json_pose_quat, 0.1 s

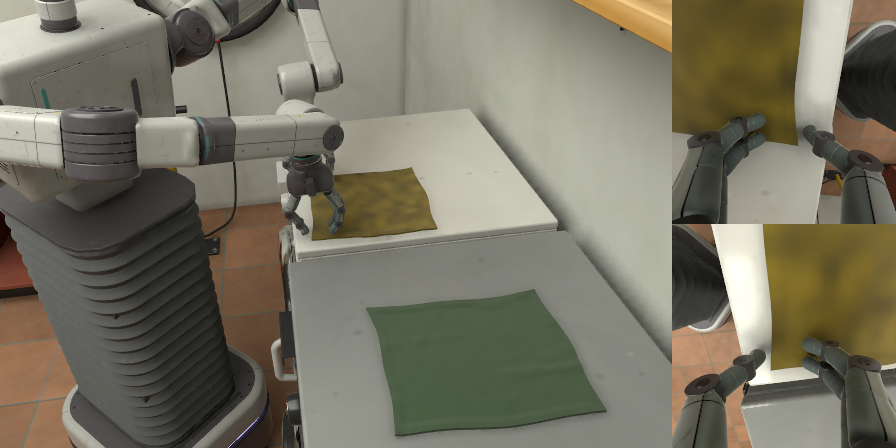R 451 213 871, 5 5 -100, 73 68 8, 40, tips 0 -29 145, 12 28 146, -12 28 146. L 306 367 871, 6 5 -100, -73 -68 -7, 40, tips 0 29 145, 12 -28 147, -12 -28 147. Camera 1121 -531 1559, -53 63 -57, 79 61 -5
{"right": {"position": [0.451, 0.213, 0.871], "rotation": [0.014, 0.397, 0.917, 0.035], "gripper": 0.040, "thumb": [0.000, -0.029, 0.145], "index": [0.012, 0.028, 0.146], "middle": [-0.012, 0.028, 0.146]}, "left": {"position": [0.306, 0.367, 0.871], "rotation": [0.033, -0.916, 0.399, -0.016], "gripper": 0.040, "thumb": [0.000, 0.029, 0.145], "index": [0.012, -0.028, 0.147], "middle": [-0.012, -0.028, 0.147]}}

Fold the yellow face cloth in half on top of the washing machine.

{"right": {"position": [0.450, 0.213, 0.865], "rotation": [0.015, 0.397, 0.917, 0.036], "thumb": [0.000, -0.030, 0.146], "index": [0.012, 0.029, 0.147], "middle": [-0.012, 0.029, 0.147]}, "left": {"position": [0.305, 0.365, 0.865], "rotation": [0.033, -0.916, 0.399, -0.017], "gripper": 0.041, "thumb": [0.000, 0.030, 0.146]}}
